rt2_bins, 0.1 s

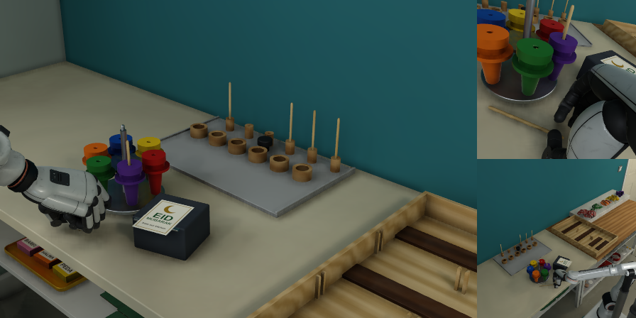R 465 224 12, 25 23 -94, 80 -59 7, 4, tips 25 48 154, 26 85 157, 9 61 106, -14 57 94, -30 56 84. Base. Camera -220 -876 779, 66 61 -44, 68 -73 0

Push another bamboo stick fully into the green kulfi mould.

0 128 128 125 128 128 128 248 128 128 128 128 128 128 128 128 128 128 128 128 128 128 128 128 128 128
